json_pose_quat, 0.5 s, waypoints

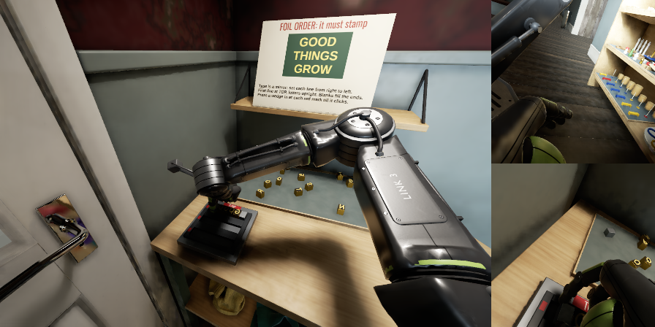R 527 -151 891, 14 14 -98, 70 -72 0, 9, tips 19 30 124, 29 62 125, 6 45 62, -10 43 56, -22 42 51. L -62 380 401, -65 52 -56, 66 75 -7, 96, tips 15 12 123, 21 -106 124, 4 -106 125, -13 -107 122, -28 -104 102. Base. Head -26 31. Camera 101 -40 1298, 77 -38 -51, -44 -90 0
{"right": {"position": [0.527, -0.151, 0.891], "rotation": [0.039, -0.922, -0.374, -0.094], "gripper": 0.009, "thumb": [0.019, 0.030, 0.124], "index": [0.029, 0.062, 0.125], "middle": [0.006, 0.045, 0.062], "ring": [-0.010, 0.043, 0.056], "little": [-0.022, 0.042, 0.051]}, "left": {"position": [-0.062, 0.380, 0.401], "rotation": [0.447, -0.325, -0.822, -0.137], "gripper": 0.096, "thumb": [0.015, 0.012, 0.123], "index": [0.021, -0.106, 0.124], "middle": [0.004, -0.106, 0.125], "ring": [-0.013, -0.107, 0.122], "little": [-0.028, -0.104, 0.102]}, "base": [0.000, 0.000, 0.000], "head": [-0.452, 0.535]}

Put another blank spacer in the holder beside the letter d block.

{"right": {"position": [0.527, -0.148, 0.891], "rotation": [0.040, -0.921, -0.376, -0.095], "gripper": 0.000, "thumb": [0.020, 0.053, 0.115], "index": [0.020, 0.040, 0.116], "middle": [0.006, 0.044, 0.063], "ring": [-0.010, 0.044, 0.055], "little": [-0.021, 0.042, 0.051]}, "base": [0.000, 0.000, 0.001]}
